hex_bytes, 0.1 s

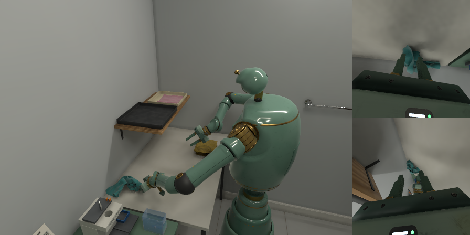R 65 793 1264, -84 54 -9, 54 82 -17, 40. L -233 960 1026, -52 71 48, -68 0 -73, 31. Base. Camera 1010, -1 43 90, 100 3 0

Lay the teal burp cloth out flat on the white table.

800800800800800800A398097F8826800800800B8F800800800
